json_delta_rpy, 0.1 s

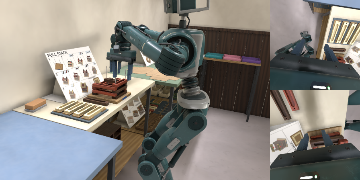R 423 -151 129, 1 0 -100, -97 23 -1, 45. L 290 330 225, 0 0 -100, 93 -37 0, 66. Base. Camera 108 1356 493, 11 -95 -30, -99 -13 6

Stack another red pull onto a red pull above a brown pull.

{"right": {"position": {"x": 5.1, "y": -21.8, "z": -9.6}, "rotation": {"roll": 0.0, "pitch": 0.1, "yaw": 0.6}}}
